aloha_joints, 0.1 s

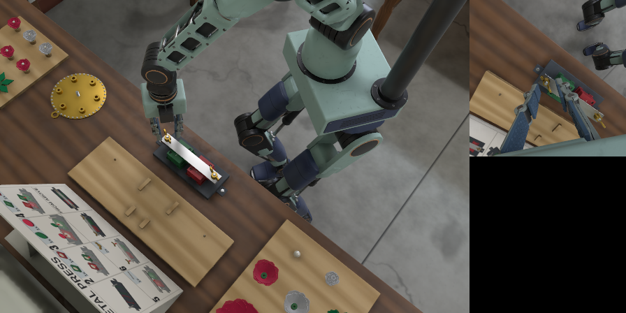R joints -29 35 -30 119 32 33 72, 449 26 852, 0 0 -100, -100 10 0, 35. Torso joints 355. Base. Camera 517 616 1909, -18 -40 -90, -96 29 6
[-0.502, 0.612, -0.523, 2.080, 0.550, 0.581, 1.256, 0.25, 0.355, 0.000, 0.000, 0.000]

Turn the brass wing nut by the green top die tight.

[-0.483, 0.568, -0.462, 2.102, 0.464, 0.566, 1.059, 0.25, 0.355, 0.000, 0.000, 0.000]
